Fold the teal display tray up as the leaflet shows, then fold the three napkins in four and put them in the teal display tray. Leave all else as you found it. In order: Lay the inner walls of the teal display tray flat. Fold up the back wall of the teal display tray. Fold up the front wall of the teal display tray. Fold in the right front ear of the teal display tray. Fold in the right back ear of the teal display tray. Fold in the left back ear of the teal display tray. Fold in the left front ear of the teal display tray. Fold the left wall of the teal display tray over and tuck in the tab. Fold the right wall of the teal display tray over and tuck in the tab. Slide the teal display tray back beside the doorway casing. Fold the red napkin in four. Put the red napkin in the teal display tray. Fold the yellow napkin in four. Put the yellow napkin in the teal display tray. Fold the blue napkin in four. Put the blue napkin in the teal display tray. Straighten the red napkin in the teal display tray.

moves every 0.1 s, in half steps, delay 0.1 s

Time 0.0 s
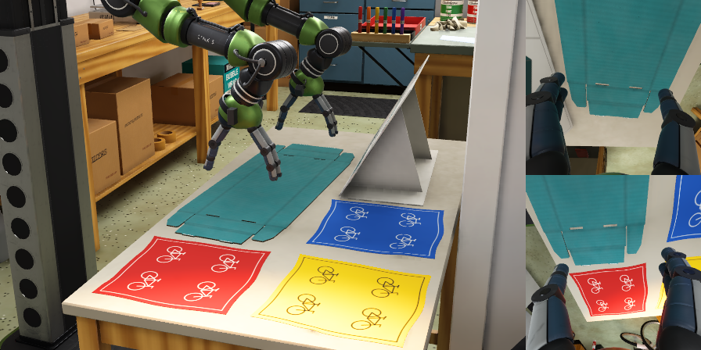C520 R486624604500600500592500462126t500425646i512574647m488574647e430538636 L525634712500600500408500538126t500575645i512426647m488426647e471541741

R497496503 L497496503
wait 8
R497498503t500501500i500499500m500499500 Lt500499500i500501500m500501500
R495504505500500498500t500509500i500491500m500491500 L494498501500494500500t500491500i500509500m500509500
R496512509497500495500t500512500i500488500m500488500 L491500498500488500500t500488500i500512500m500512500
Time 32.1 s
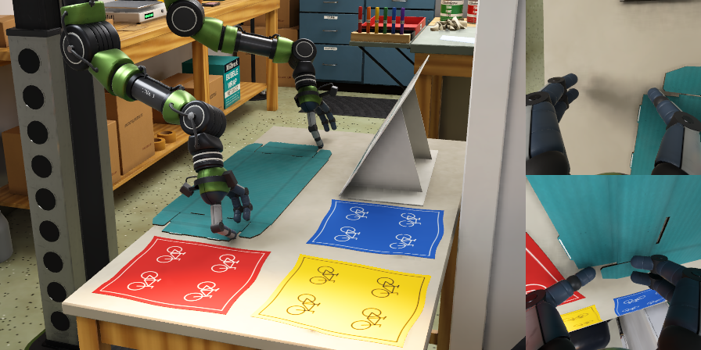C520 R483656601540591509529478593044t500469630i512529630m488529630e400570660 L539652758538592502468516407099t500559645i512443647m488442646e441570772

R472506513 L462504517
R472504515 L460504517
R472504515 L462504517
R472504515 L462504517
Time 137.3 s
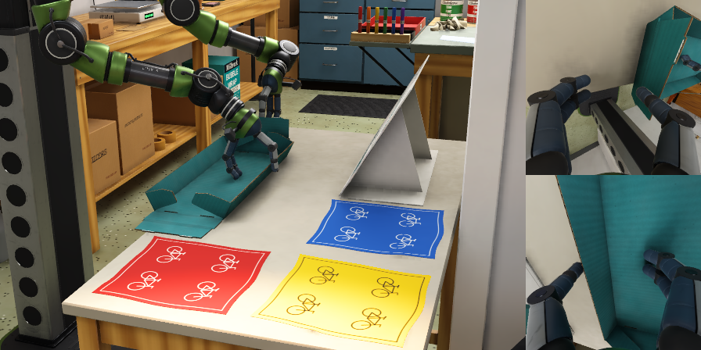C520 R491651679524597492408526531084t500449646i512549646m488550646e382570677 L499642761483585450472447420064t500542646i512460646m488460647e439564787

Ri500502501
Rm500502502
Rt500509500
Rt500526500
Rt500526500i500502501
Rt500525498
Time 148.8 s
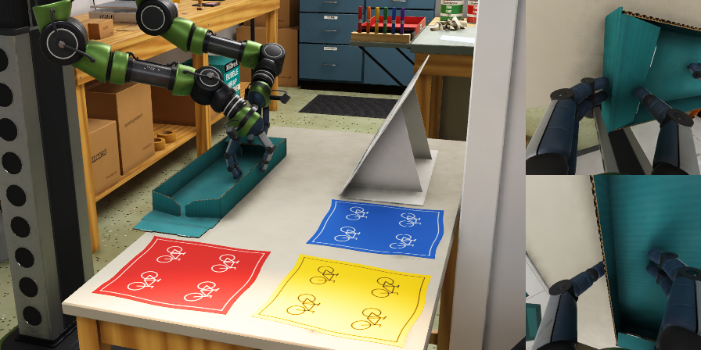C520 R493648678525596492409526531053t500486643i512555647m488555647e383570677 L491647734489595469469467411037t500539646i512485646m488485647e423569777

R502434500t500481503
R481448509501500508500t500495501 Li500500501m500501500
R463468519505500515500t500503500
R448488528508500523500t500506500 Lm500502499
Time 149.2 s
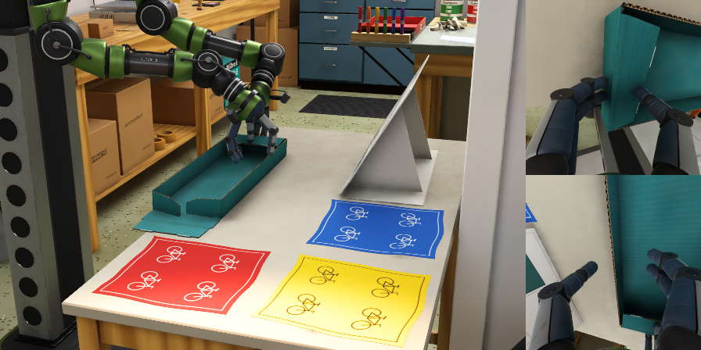C520 R491638679522597492408524532067t500471645i512555647m488555647e379570676 L491647734490595469469468411037t500539646i512484647m488484647e423569777

R443498531511500525500 Li500502500m500503498
R439504533509500527500 Li500503500m500504498
R441506533509500527500 Li500504499m500505497
R454504527508500523500
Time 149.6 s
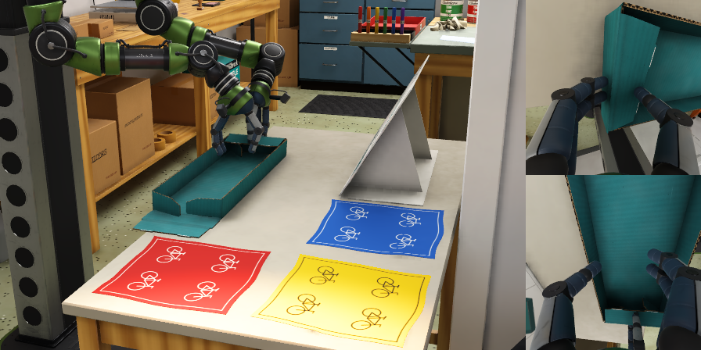C520 R482638684509599497406510532064t500475645i512555647m488555647e377571676 L491647734490595469469468411037t500539646i512485647m488485646e423569777

R467502518507500517500
R481502509
hold
hold
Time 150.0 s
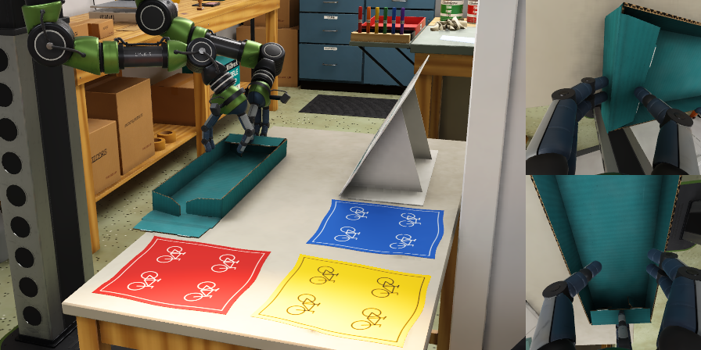C520 R476639687500600500405500533063t500475645i512555647m488555647e376571676 L491647734490595469469468411036t500539646i512485647m488485645e423569777

hold
R500500500
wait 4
Rt500496501i500503500m500503500
Rt500476503i500515498m500515498
Rt500450498i500529493m500529493
Rt500438487i500540484m500540484
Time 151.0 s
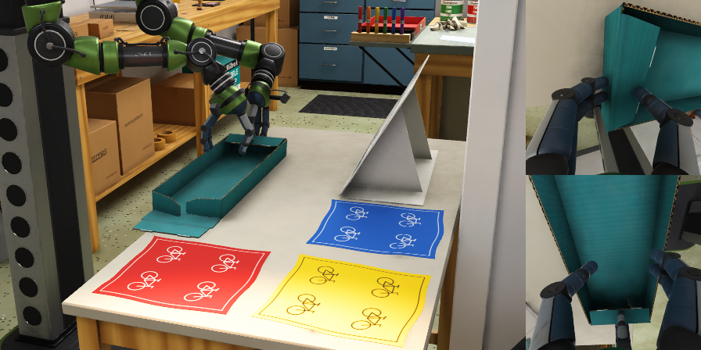C520 R476639687500600500405500533099t500452649i512569645m488569645e376571676 L491647734490595469469468411036t500539646i512485647m488485645e423569777

Rt500447480
Rt500467481i500521487m500520487
hold
hold
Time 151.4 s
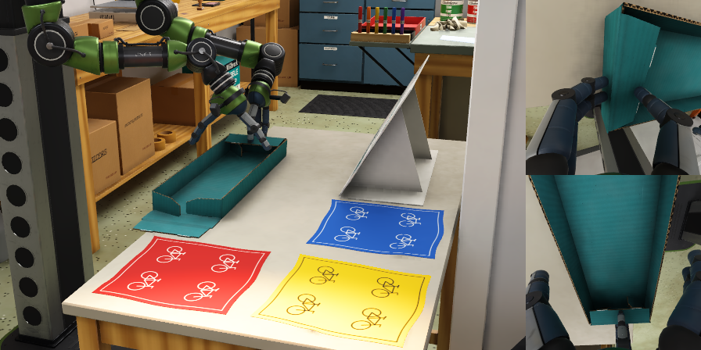C520 R476639687500600500405500533126t500401630i512600630m488599631e376571676 L491647734490595469469468411036t500539646i512485647m488485645e423569777

hold
R500508498
R500516498
R498530498
R498540500
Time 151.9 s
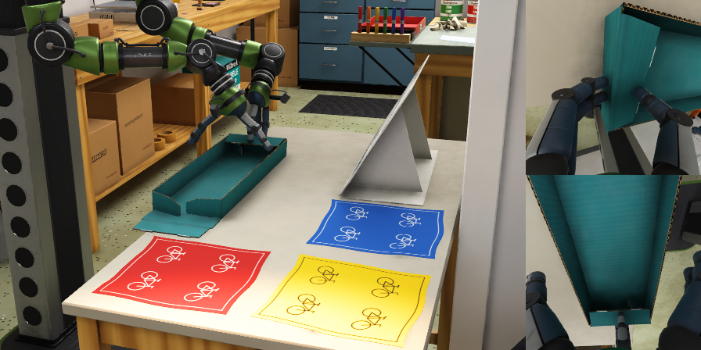C520 R476640687500600500405500533126t500400629i512602629m488599631e376571676 L491647734490595469469468411036t500539646i512485647m488485645e423569777

R498546500
R500546500
R502538500
R502526500
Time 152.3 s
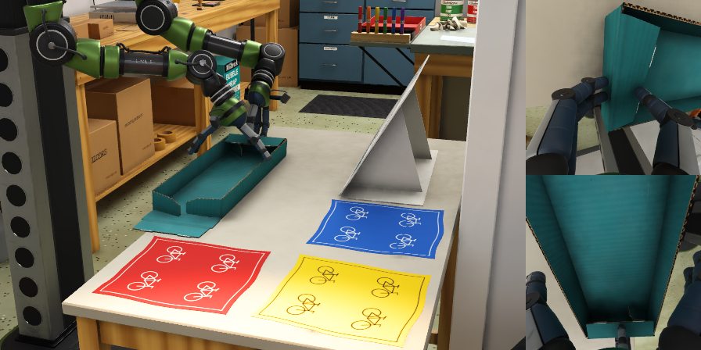C520 R476647687500600500405500533126t500400629i512602629m488599631e377571676 L491647734490595469469468411036t500539646i512485647m488485645e423569777

R500514500
hold
hold
Rt500496498
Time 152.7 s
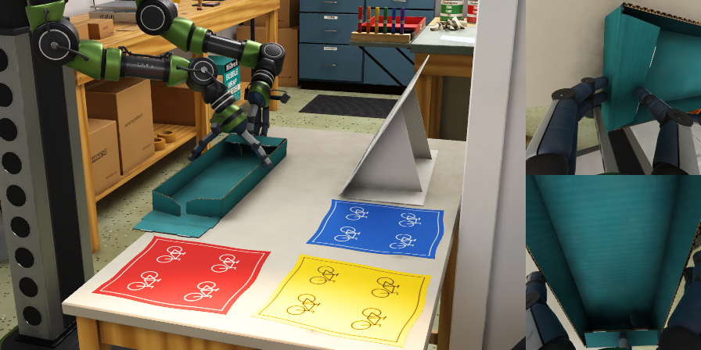C520 R476650687500600500405500533126t500400629i512602629m488599631e378571677 L491647734490595469469468411036t500539646i512485647m488485645e423569777

Rt500496497
Rt500505503i500495503m500495503
Rt500512508i500488507m500494503
Ri500494503m500494503
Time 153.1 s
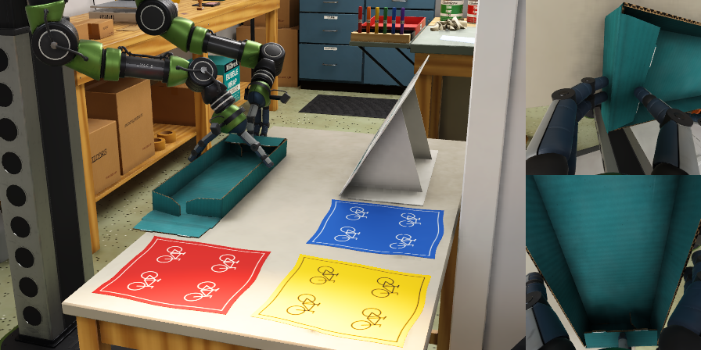C520 R476650687500600500405500533126t500400629i512599631m488597632e378571677 L491647734490595469469468411036t500539646i512485647m488485645e423569777

Rt500498498i500494503m500495503
Rt500504503i500498502
hold
Rt500506504
Ri500497502 L498514502508500499500
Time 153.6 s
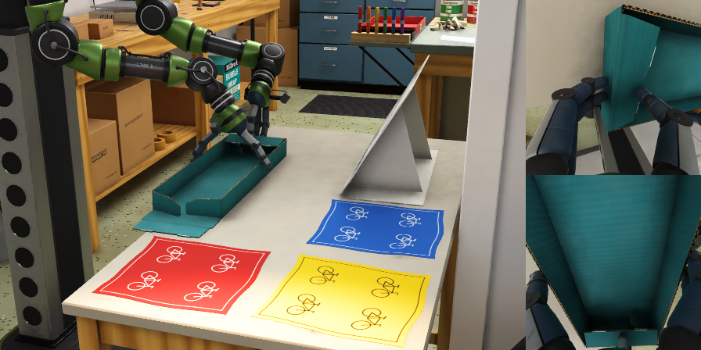C520 R476650687500600500405500533126t500403631i512594634m488593634e378571677 L491647734490595469469468411036t500539646i512485647m488485645e423569777

hold
hold
hold
L498512502504498499500
L498510502
